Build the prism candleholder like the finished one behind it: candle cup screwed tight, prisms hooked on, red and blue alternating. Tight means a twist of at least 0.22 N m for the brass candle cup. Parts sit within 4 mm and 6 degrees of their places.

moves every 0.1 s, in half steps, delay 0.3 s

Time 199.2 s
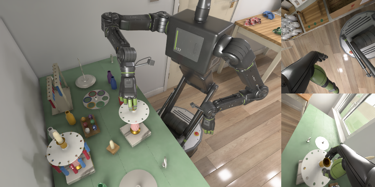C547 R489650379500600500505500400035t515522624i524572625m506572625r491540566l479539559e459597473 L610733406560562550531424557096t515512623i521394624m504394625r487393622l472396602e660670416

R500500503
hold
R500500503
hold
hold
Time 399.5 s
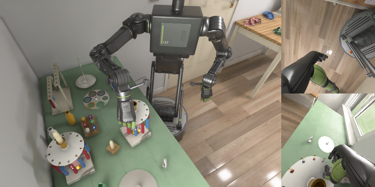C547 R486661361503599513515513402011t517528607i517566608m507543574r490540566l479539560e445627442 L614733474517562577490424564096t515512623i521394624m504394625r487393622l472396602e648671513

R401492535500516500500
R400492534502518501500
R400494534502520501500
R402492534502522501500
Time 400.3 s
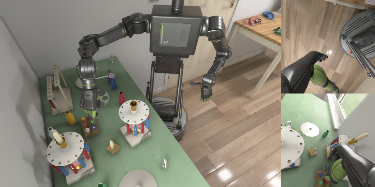C547 R444659375506599513489514401011t517528607i517566608m507543574r490540566l479539560e427624463 L614733474517562576490424564096t515512623i521394624m504394625r487393622l472396602e648671513

R405494540502524501500
R403496539502526501500
R405496540502528501500
R404496542500528503500
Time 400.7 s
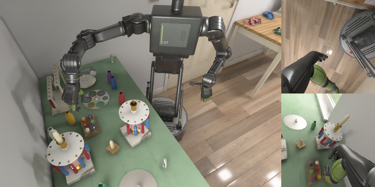C547 R422658384508599513472515405011t517528607i517566608m507543574r490540566l479539560e422621473 L614733474517562576490424564096t515512623i521394624m504394625r487393622l472396602e648671513

R405496543500528503500
R407496547502530501500
R410498551502530501500
R410500554502530501500
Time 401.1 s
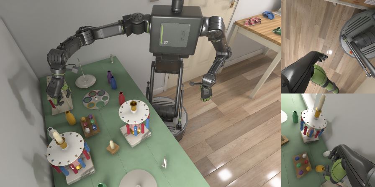C547 R401657393510599512453515413011t517528607i517566608m507543574r490540566l479539560e419620481 L614733474517562576490424564096t515512623i521394624m504394625r487393622l472396602e648671513

R413500556502532501500
R417502558502532501500e494488518
R420508563503532502500e495486521
R424512569502534501500
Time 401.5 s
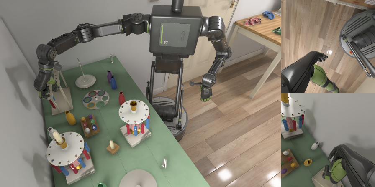C547 R381658404513599510434516426011t517528607i517566608m507543574r490540566l479539560e418618487 L614733474517562576490424564096t515512623i521394624m504394625r487393622l472396602e648671513

R432520574502532501500
R444528575502530501500
R460540570502526501500
R476550561502520501500
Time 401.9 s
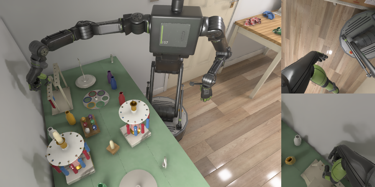C547 R363660419515599508418517445011t517528607i517566608m507543574r490540566l479539560e417616491 L614733474517562576490424564096t515512623i521394624m504394625r487393622l472396602e648671513

R490556545502514501500
R499556529500508500500
R502550514
R501536506
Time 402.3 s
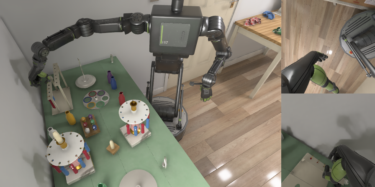C547 R355670433516599506410517461011t517528607i517566608m507543574r490540566l479539560e416615500 L614733474517562576490424564096t515512623i521394624m504394625r487393622l472396602e648671513

R502520501
hold
hold
hold
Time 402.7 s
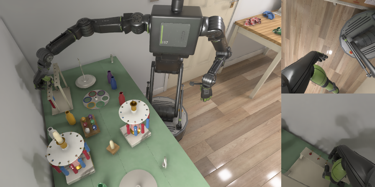C547 R355680436516598506409517463011t517528607i517566608m507543574r490540566l479539560e416616502 L614733474517562576490424564096t515512623i521394624m504394625r487393622l472396602e648671513

hold
hold
R505496496
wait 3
R498502496500502500500
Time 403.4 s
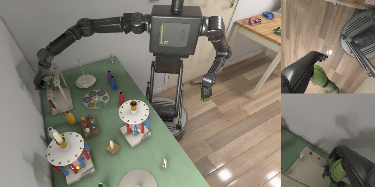C547 R355680436516598506409517463011t517528607i517566608m507543574r490540566l479539560e416616502 L614733474517562576490424564096t515512623i521394624m504394625r487393622l472396602e648671513

R495506497
R498510496
R501510498502500501500
hold
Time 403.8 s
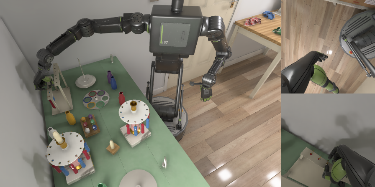C547 R355681436516598506409517463011t517528607i517566608m507543574r490540566l479539560e416616501 L614733474517562576490424564096t515512623i521394624m504394625r487393622l472396602e648671513

hold
hold
hold
Rt500505500i501495500
hold
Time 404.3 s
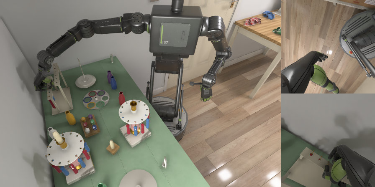C547 R355683436516599506408517464011t518528607i517566608m507543574r490540566l479539560e416617500 L614733474517562576490424564096t515512623i521394624m504394625r487393622l472396602e648671513

Ri501495500
Ri500495500
Ri500495500
Rt500498500i500495500
Rt500499500i500498499
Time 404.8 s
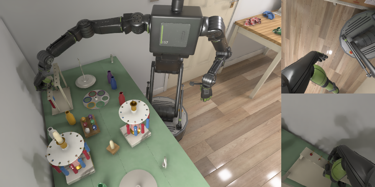C547 R355683436516599506408517464004t518533606i518561608m507543574r490540566l479539560e416617500 L614733474517562576490424564096t515512623i521394624m504394625r487393622l472396602e648671513

Rt500502498i501497497m500500499r500500498l500501498
Rt500504498i501496497m500500497r500500497l501500497
hold
R500498500t500504499i501494498m500500497r500500497l501500497
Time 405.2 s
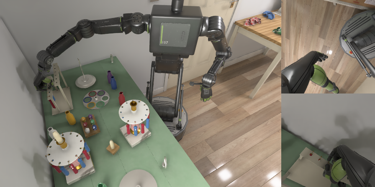C547 R354683436516599506408517464004t518532606i518558609m507543574r490540566l479539560e416617500 L614733474517562576490424564096t515512623i521394624m504394625r487393622l472396602e648671513

Ri501494497m500500497r500500497
R501498498m500500497l500500497
Rm500500497r500500497l500500498
R501496498
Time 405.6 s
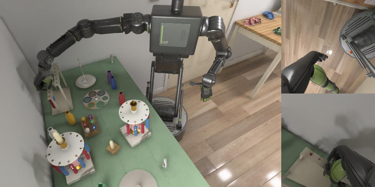C547 R354682436516599506408517464003t518533606i518559609m507543570r490540562l479539556e416617500 L614733474517562576490424564096t515512623i521394624m504394625r487393622l472396602e648671513

R503492500m500500497r500501497l500501498
R503490500
hold
Rm500501498r500501498l500501499
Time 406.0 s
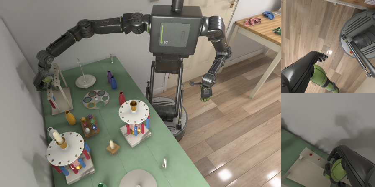C547 R354682436516598507408517464003t518533607i518558608m507543567r490540559l479539554e416617500 L614733474517562576490424564096t515512623i521394624m504394625r487393622l472396602e648671513

hold
hold
R501490498m500501499r499501499l500501499
R501484498
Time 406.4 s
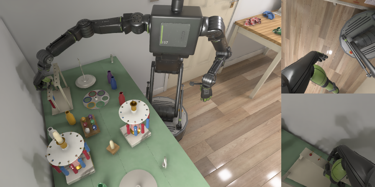C547 R354681436516599506408517464003t518533607i518558608m507544564r490541557l478541552e416617500 L614733474517562576490424564096t515512623i521394624m504394625r487393622l472396602e648671513

R497486498
R493490495
R486492492
R483492490
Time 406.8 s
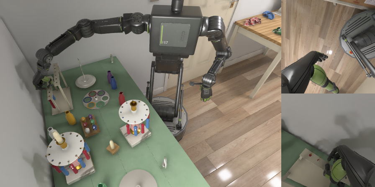C547 R354680436516599506408517464004t518533607i518558608m507545563r490542556l478542551e416617500 L614733474517562576490424564096t515512623i521394624m504394625r487393622l472396602e648671513

R484486491
R489474492
R493460495
R498450499
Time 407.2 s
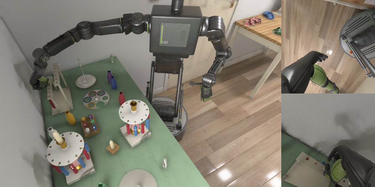C547 R351678434516598506408517464004t518533607i518558608m507545563r490542556l478542551e416618497 L614733474517562576490424564096t515512623i521394624m504394625r487393622l472396602e648671513

R501438498
R501428498
R501426498
R504432498
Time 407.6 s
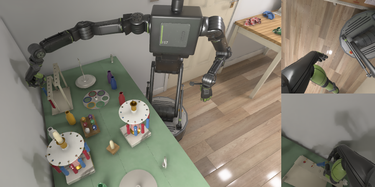C547 R349670434516599506408517464004t518533607i518558608m507545563r490542556l478542551e417617494 L614733474517562576490424564096t515512623i521394624m504394625r487393622l472396602e648671513

R509442491
R514454483
R524466470500498500500
R536472457500496500500
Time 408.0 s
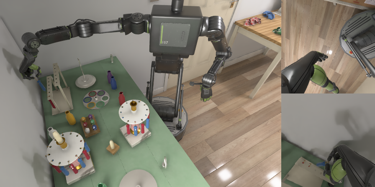C547 R349655433516599506408517464004t518533607i518558608m507545563r490542556l478542551e416614493 L614733474517562576490424564096t515512623i521394624m504394625r487393622l472396602e648671513

R550476444
R561478435500496503500
R572480431500494503500e503496475
R578482428499494502500
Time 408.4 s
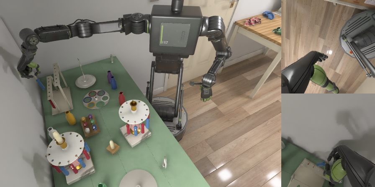C547 R355648426516599506409517462004t518533607i518558608m507545563r490542556l478542551e417613490 L614733474517562576490424564096t515512623i521394624m504394625r487393622l472396602e648671513

R581486428499494502500
R583490429500494500500
R583490432500494500500
R586492434
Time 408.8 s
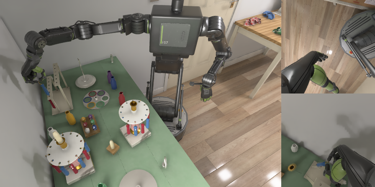C547 R370644410514599507410515459004t518533607i518558608m507545563r490542556l478542551e418613484 L614733474517562576490424564096t515512623i521394624m504394625r487393622l472396602e648671513

R588496435499496502500
R590498436499494502500
R591500442499494502500
R591502445499494502500e521502456
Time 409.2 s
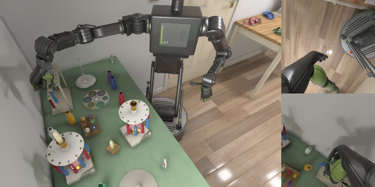C547 R388643395513599507412515455004t518533607i518558608m507545563r490542556l478542551e421614475 L614733474517562576490424564096t515512623i521394624m504394625r487393622l472396602e648671513

R593506446499494502500t500504497i500495499r500501500e524502456
R594508447498494499500e527504455
R596512451500494500500
R597514454499494502500
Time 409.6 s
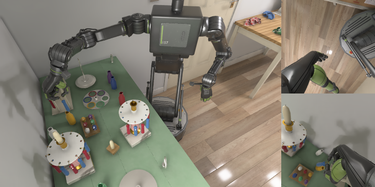C547 R407644382511599507414513451004t518533607i518558608m507545563r490542556l478542551e425616465 L614733474517562576490424564096t515512623i521394624m504394625r487393622l472396602e648671513

R599518458499494502500
R597524461499494502500i501495496
R599528465499494502500
R597530471499496502500e538512463
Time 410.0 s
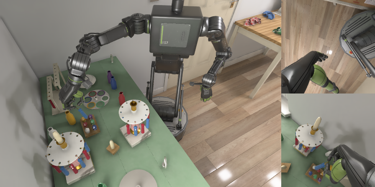C547 R428647371511599507416512447003t518534606i518558610m507545563r490543556l478542551e432617454 L614733474517562576490424564096t515512623i521394624m504394625r487393622l472396602e648672513

R594532479497496500500
R586532486498496499500
R575532495500496500500
R560524501
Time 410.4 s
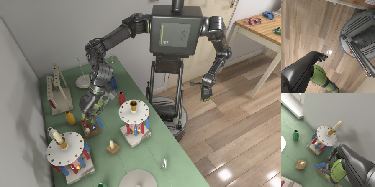C547 R449654363509599506418511444003t518534606i518559609m507545563r490543556l478542551e440621445 L614733474517562577490424564096t515512623i521394624m504394625r487393622l472396602e648671513

R547520506500498500500
R536514511
R520506510
hold
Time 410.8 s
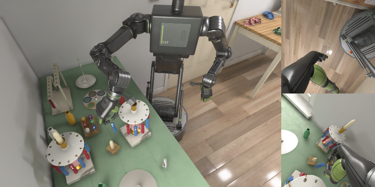C547 R465661361509599506419511442003t518534606i518559609m507545563r490543556l478542551e447625440 L614733474517562577490424564096t515512623i521394624m504394625r487393622l472396602e648671513

hold
hold
hold
hold
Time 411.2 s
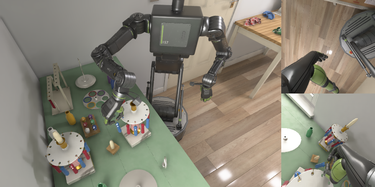C547 R469662362509599506419511442003t518534606i518559609m507545563r490543556l478542551e448626440 L614733474517562576490424564096t515512623i521394624m504394625r487393622l472396602e648671513

R497498505
hold
hold
hold
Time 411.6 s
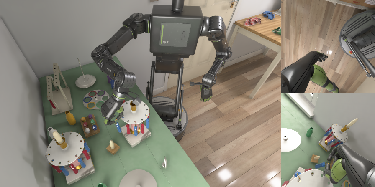C547 R468662362509599507419511442003t518534606i518559609m507545563r490543556l478542551e448626440 L614733474517562577490424564096t515512623i521394624m504394625r487393622l472396602e648671513

R511496508498498506500
R524494515496494512500
R526494516495494514500
R522496513495494511500
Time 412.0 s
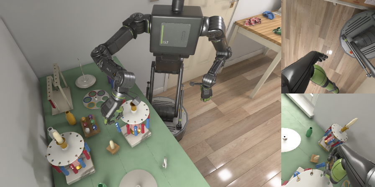C547 R468662363508599506419511442003t518534606i518559609m507545563r490543556l478542551e448627440 L614733474517562577490424564096t515512623i521394624m504394625r487393622l472396602e648671513

R518496513498496506500
R515498513
R509500509
R505502503e497494500
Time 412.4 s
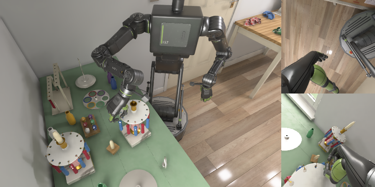C547 R473662365499600503421502438003t518534606i518559609m507545563r490543556l478542551e448627440 L614733474517562577490424564096t515512623i521394624m504394625r487393622l472396602e648671513

R502502504e497496500
R500502503
R500506503
R500506503
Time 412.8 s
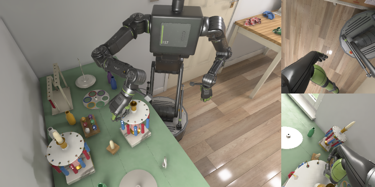C547 R475662367499600504422502438003t518534606i518559609m507545563r490543556l478542551e448627439 L614733474517562576490424564096t515512623i521394624m504394625r487393622l472396602e648671513

R499506504
R499504502
R499504502
hold
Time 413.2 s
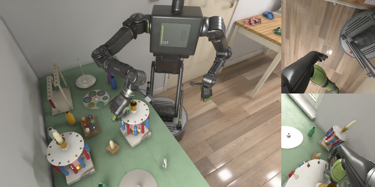C547 R475664367499600504421502438003t518534606i518559609m507545563r490543556l478542551e448628440 L614733474517562577490424564096t515512623i521394624m504394625r487393622l472396602e648671513

R500500503
hold
hold
hold
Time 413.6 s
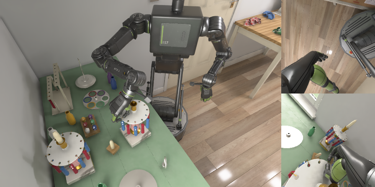C547 R475665367499600504421502438003t518534606i518559609m507545563r490543556l478542551e448628440 L614733474517562577490424564096t515512623i521394624m504394625r487393622l472396602e648671513

hold
R500500503
hold
hold
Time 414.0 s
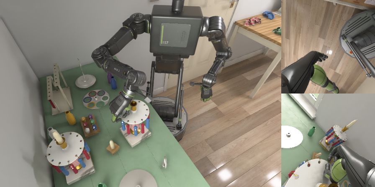C547 R475665367499600504421502438003t518534606i518559609m507545563r490543556l478542551e448628440 L614733474517562576490424564096t515512623i521394624m504394625r487393622l472396602e648671513

R499500502t500502499
Rt500501500i500498499
Rt500499500i500501500
Rt500496500i500503500
Rt500494501i499506500
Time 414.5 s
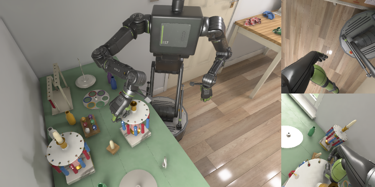C547 R475665367499600504421502438003t518534606i518559609m507545563r490543556l478542551e448628440 L614733474517562576490424564096t515512623i521394624m504394625r487393622l472396602e648671513

Rt499492502i499507499m500499505r500500503l500498504
Rt499493502i499504499m500499506r500499504l500499503
Rm500500506r500498507l501498506
Rt500496501m500500506l501500503
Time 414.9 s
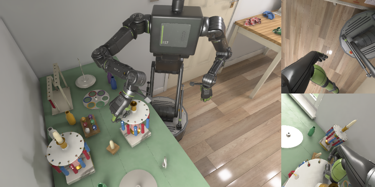C547 R475665367499600504421502438007t518531605i518562609m507545563r490543556l478542551e448628440 L614733474517562576490424564096t515512623i521394624m504394625r487393622l472396602e648671513

R500496500m500499505r500500503l500500503
R498488499t500498501m500499504r500500502l500500502
R498484499r500500502
R497482500t500504500
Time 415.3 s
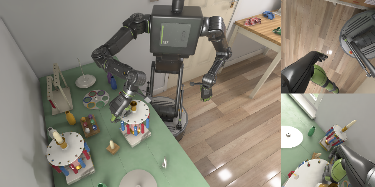C547 R475665367499600504421502438014t517526606i517566608m507544570r490541563l478540556e448628440 L614733474517562576490424564096t515512623i521394624m504394625r487393622l472396602e648671513

Rl501500501
Rr500499501
hold
Rl500499501
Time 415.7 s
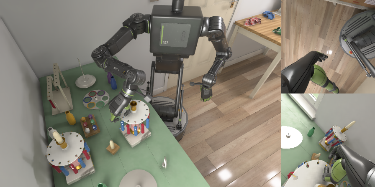C547 R474663367499600504421502438015t517524607i517566608m507543574r490541565l478540558e448627440 L614733474517562577490424564096t515512623i521394624m504394625r487393622l472396602e648671513

hold
hold
hold
hold
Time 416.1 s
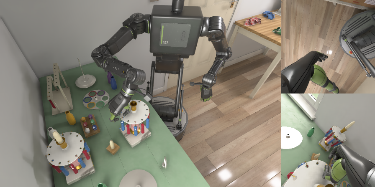C547 R474662367499600504421502438012t517528607i517566608m507543574r490540566l479539559e448627440 L614733474517562576490424564096t515512623i521394624m504394625r487393622l472396602e648671513

hold
hold
R480490503500502500500
R460484508
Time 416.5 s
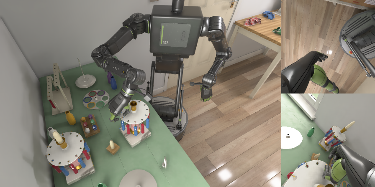C547 R474662367499600504421502438011t517528607i517566608m507543574r490540566l478539560e448627440 L614733474517562576490424564096t515512623i521394624m504394625r487393622l472396602e648671513

R436484514500504497500
R418488518501506496500
R403488522502506497500e451486544
R397488524502506497500e451484548
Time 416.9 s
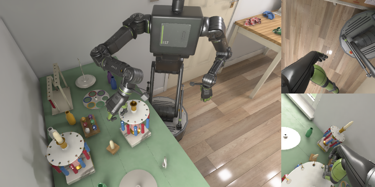C547 R470661367499600504421502439011t517528607i517566608m507543574r490540566l478539560e446626441 L614733474517562577490424564096t515512623i521394624m504394625r487393622l472396602e648671513

R393488527500506497500e453488552
R394490528500506497500e457492553
R393488529502508497500e464486548
R394490532502508497500
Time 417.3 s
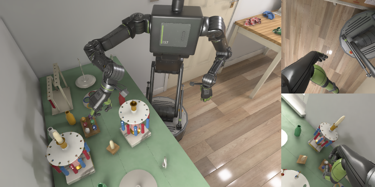C547 R450658372502600505418505442011t517528607i517566608m507543574r490540566l478539560e436624451 L614733474517562577490424564096t515512623i521394624m504394625r487393622l472396602e648671513

R395490533500506497500
R397492537500506497500
R398492540502506497500
R399494541502506497500
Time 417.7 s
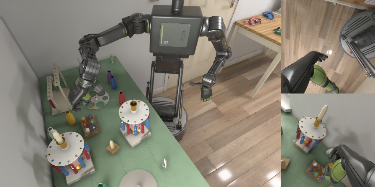C547 R427656378505600506416507447011t517528607i517566608m507543574r490540566l478539560e427621462 L614733474517562576490424564096t515512623i521394624m504394625r487393622l472396602e648671513

R400498544501506498500
R400500547500508497500
R405502550501508496500
R407504554502508497500e490488532
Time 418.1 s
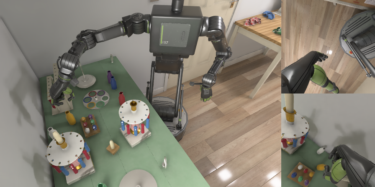C547 R404655387508599506414510451011t517528607i517566608m507543574r490540566l478539560e422620471 L614733474517562576490424564096t515512623i521394624m504394625r487393622l472396602e648671513

R409508558501506498500
R413514563500506497500
R421524569500508497500
R429532575501508498500
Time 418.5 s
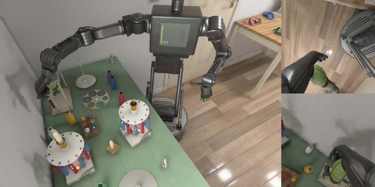C547 R383656398512599507411513456011t517528607i517566608m507543574r490540566l478539560e420618478 L614733474517562576490424564096t515512623i521394624m504394625r487393622l472396602e648671513

R443542577501506498500
R458552573500506497500
R476558561
R492558546501502498500
